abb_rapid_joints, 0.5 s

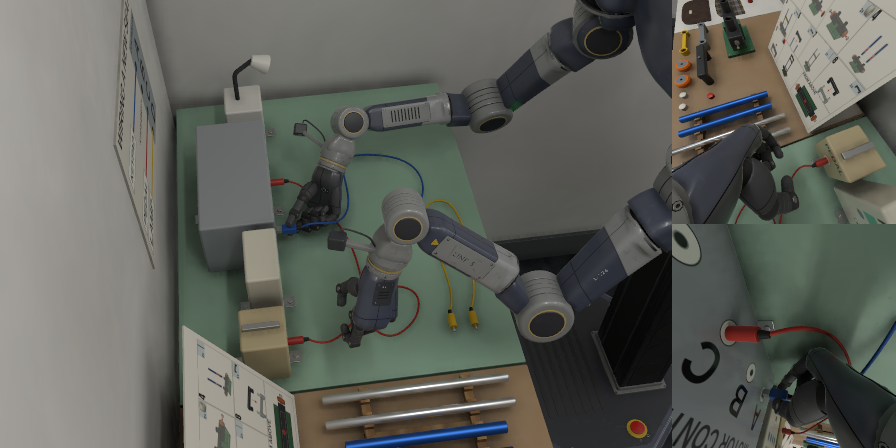R joints 19 41 -31 58 61 -60 132, 685 -82 52, 67 74 -2, -10 6 -99, 3, tips 14 33 124, 16 57 126, 7 45 65, -10 42 57, -21 41 52. L joints 7 50 -19 78 -2 -108 110, 627 198 142, 43 -39 -81, -1 -90 43, 15, tips 17 -26 106, 17 -68 108, 6 -43 74, -10 -40 66, -22 -39 59. Torso joints 529. Base. Camera 718 954 1306, -7 -63 -77, -99 14 -2
T_ROB_R: MoveAbsJ [18.7,40.7,-31.0,58.0,60.9,-59.6,132.3], vmax, fine, tool0;
T_ROB_R: g_MoveTo 3.2;
T_ROB_R: Set_thumb [14.3,32.7,124.4];
T_ROB_R: Set_index [15.8,57.1,125.7];
T_ROB_R: Set_middle [6.6,44.7,65.1];
T_ROB_R: Set_ring [-10.1,41.9,57.4];
T_ROB_R: Set_little [-21.3,40.7,51.9];
T_ROB_L: MoveAbsJ [6.7,50.4,-18.5,78.1,-2.2,-107.7,109.7], vmax, fine, tool0;
T_ROB_L: g_MoveTo 15.0;
T_ROB_L: Set_thumb [17.1,-25.7,106.2];
T_ROB_L: Set_index [17.3,-68.3,107.9];
T_ROB_L: Set_middle [6.0,-43.2,74.3];
T_ROB_L: Set_ring [-9.9,-39.9,66.0];
T_ROB_L: Set_little [-21.7,-38.7,59.0];
Set_torso [529.5];
Set_base [0.0,0.0,0.0];

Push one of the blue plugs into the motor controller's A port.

T_ROB_R: MoveAbsJ [18.0,41.8,-30.7,56.2,61.4,-59.1,131.7], vmax, fine, tool0;
T_ROB_R: g_MoveTo 0.3;
T_ROB_R: Set_thumb [16.4,45.1,121.2];
T_ROB_R: Set_index [18.2,44.1,121.6];
T_ROB_R: Set_middle [6.6,44.7,64.1];
T_ROB_R: Set_ring [-10.1,42.9,56.4];
T_ROB_R: Set_little [-21.0,40.9,51.8];
T_ROB_L: MoveAbsJ [6.7,50.5,-18.5,78.0,-2.2,-107.6,109.7], vmax, fine, tool0;
T_ROB_L: g_MoveTo 15.4;
T_ROB_L: Set_thumb [17.1,-25.8,106.2];
T_ROB_L: Set_index [17.4,-68.7,107.9];
T_ROB_L: Set_middle [5.7,-43.1,74.4];
T_ROB_L: Set_ring [-9.9,-39.8,65.9];
T_ROB_L: Set_little [-21.5,-38.7,59.1];
Set_base [-0.1,0.0,0.0];
